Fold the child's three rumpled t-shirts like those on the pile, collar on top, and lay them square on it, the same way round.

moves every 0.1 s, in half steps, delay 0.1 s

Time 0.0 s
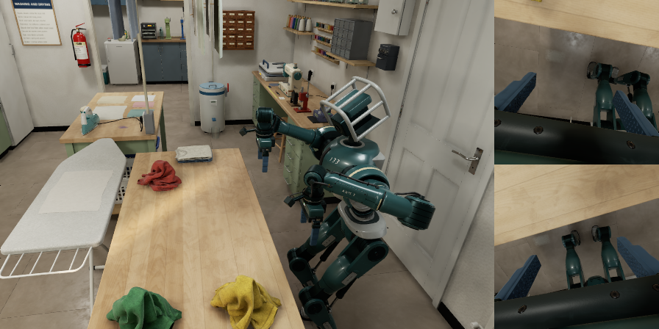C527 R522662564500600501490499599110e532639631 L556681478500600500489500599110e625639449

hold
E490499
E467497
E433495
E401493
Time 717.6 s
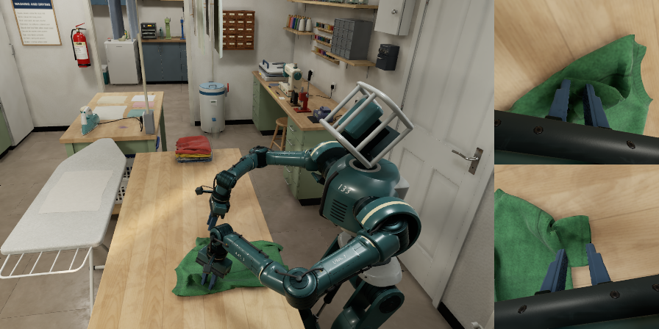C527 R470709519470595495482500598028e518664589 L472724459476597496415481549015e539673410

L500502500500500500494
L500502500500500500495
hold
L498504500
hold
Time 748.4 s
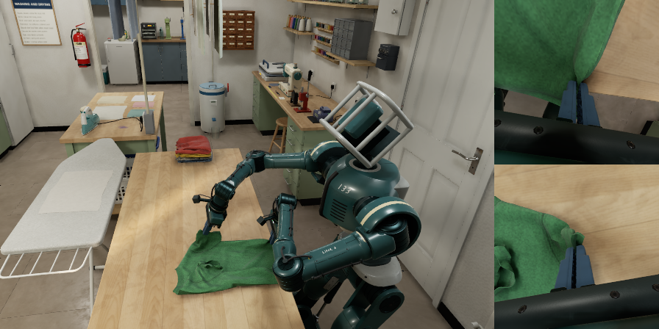C527 R465713514463593508482484597003e514665579 L531720512483597518482479596004e535678428

R507484453511498506500e484484449 L504494485514500502500
R507488453511498508500 L504496485514500502500
R507488453509498507500 L504498485514500502500
R507490453509500506500 L502498484514500502500
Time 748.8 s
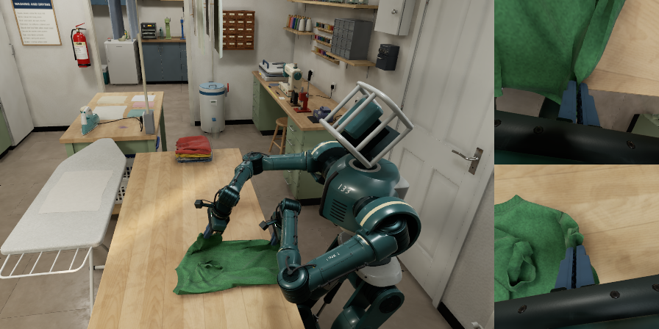C527 R467709504459590516483475595003e511662567 L532719509481594528483468593004e538680420

R510492451511500506500 L503498482514500502500
R510496451511498506500 L501500482514500502500
R509502453511498506500 L501502484514500502500
R507506455511498506500 L500502486514500502500
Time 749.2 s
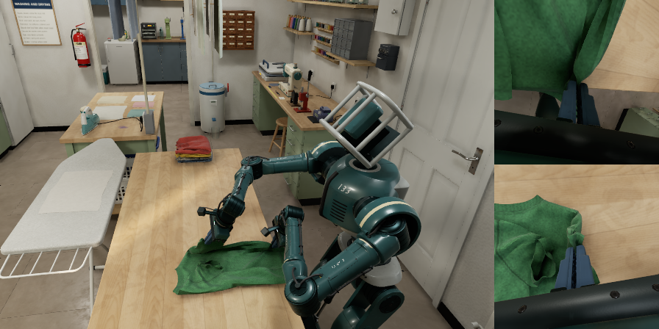C527 R469707494455586522483467593002e510661555 L532719505479590538483459590004e543682411

R507508455511498506500 L501502484512500502500
R507510455509498506500 L501504482512500502500e527502460
R507514453509498506500 L503506482514500502500
R507516453509498506500 L503508482514500502500
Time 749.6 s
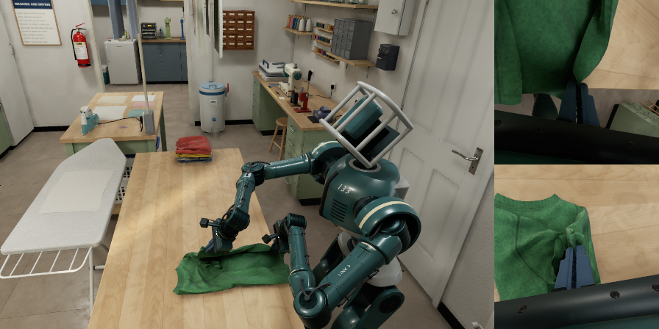C527 R471709484451582528484460590002e511661543 L532719501478586546484451586004e548684403

R507516455509498506500 L505506481514500502500
R505518458507498505500 L503506480516500502500
R506522460508498503500 L503506482516500502500
R505522466506498503500 L502504484512500502500
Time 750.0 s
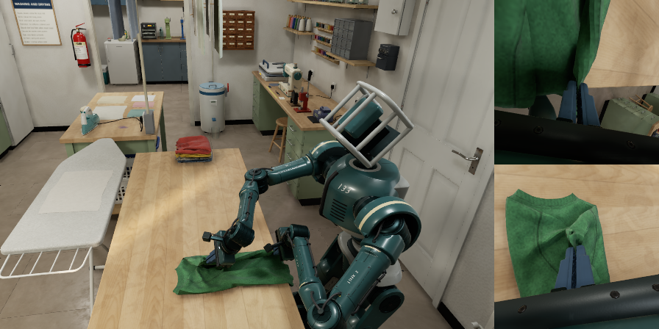C527 R472713475447578533484453587002e514663530 L533721497476580554485442580004e557686394

R504520472504500503500e513502466 L502504488510500502500
R505514483 L503504492
R504508488 L503502494504500501500
L500500498
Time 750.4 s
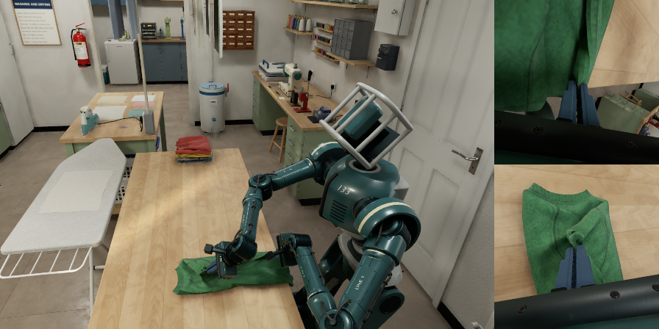C527 R474717469446576535485450585002e517664522 L534722495475576560486436575004e562687389

hold
hold
hold
R498508500502500500500 L500506498504500501500
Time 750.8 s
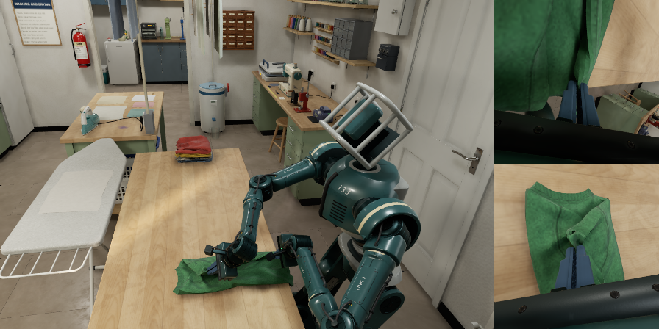C527 R474717468446577535485450585002e518664522 L534722494475576560486435575004e563687388

R498516500504498501500 L502512498508500501500
R498520498504498501500 L502514498510500502500
R500516500504500501500 L500510498510500502500
R500510500 L500506498
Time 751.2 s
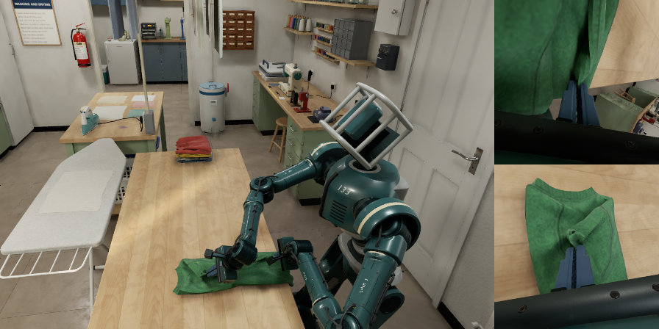C527 R474720468446576537485448584002e519666521 L534724494474572564486431572004e566688387

hold
hold
hold
R500500500500500500514 L500500500500500500514
hold
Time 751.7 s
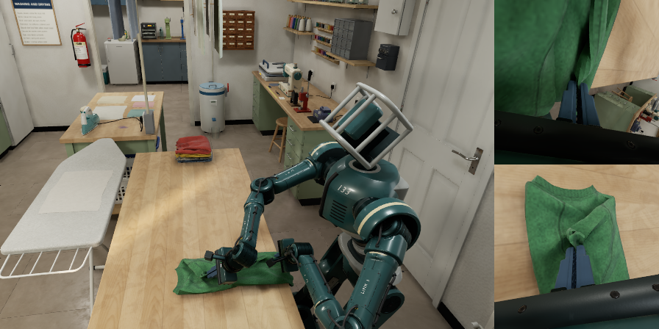C527 R474721468446575537485448584002e519666520 L534725494474571565487430570004e568689386

hold
L500506498
hold
hold
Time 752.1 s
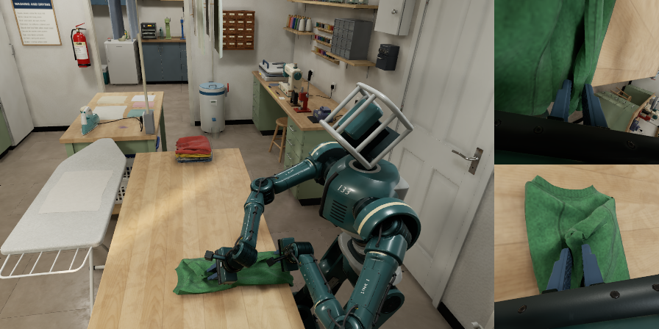C527 R474721468446575537485448584016e519666520 L534724494474570566487429570017e568688386

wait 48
R503496496498500500500 L501506492
R507488491496500499500 L502500486494498499500
R513476484494500499500 L503490478492498499500
R517468480490500498500 L504480474490500498500
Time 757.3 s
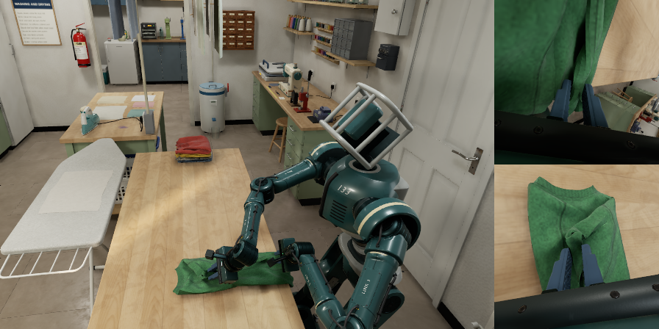C527 R475719467446576536485449585016e519666520 L535723493474572564486431571018e568688385

R518464487482500497500 L504470476486500498500
R516462502475500494500 L501468480481500495500
R510462516473500492500 L499468484479500495500
R506464527473502492500 L497474483478500497500
